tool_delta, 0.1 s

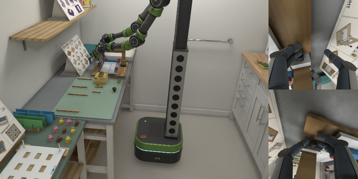R -316 901 2352, 3 88 -47, 93 15 35, 22, tips 0 -20 145, 12 19 146, -12 19 146. L -352 893 2238, -23 93 29, -96 -26 10, 59, tips 0 39 145, 12 -37 147, -12 -38 147. Base. Camera 949, 1 46 89, 100 -3 0

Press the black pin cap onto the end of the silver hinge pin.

R499500501500500500501t500500500i500500500m500501500 L498501500500499499501t500500500i500500500m500500500 B500500500
